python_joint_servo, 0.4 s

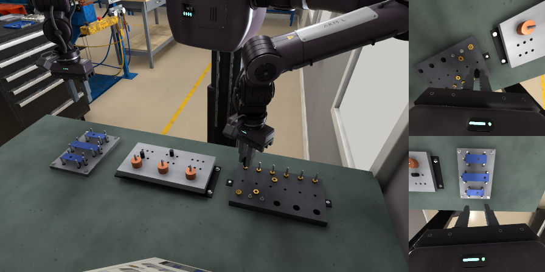R joints 120 62 -129 120 -73 5 124, 403 -283 183, 0 0 -100, 34 -94 0, 34. L joints 92 66 -113 127 -72 -12 132, 341 254 108, 0 0 -100, -29 -96 0, 12. Torso joints 835. Base. Camera 824 395 571, -69 -38 -61, -49 87 0
right.servo_j([2.087, 1.079, -2.253, 2.092, -1.266, 0.096, 2.170])
right.gripper.move(0.034)
left.servo_j([1.601, 1.156, -1.976, 2.214, -1.258, -0.217, 2.302])
left.gripper.move(0.012)
torso.move(0.835)
base.move(0.000, 0.000, 0.000)

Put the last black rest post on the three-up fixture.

right.servo_j([2.089, 1.082, -2.253, 2.094, -1.268, 0.096, 2.170])
left.servo_j([1.584, 0.857, -1.938, 2.145, -1.261, -0.186, 2.537])
left.gripper.move(0.000)
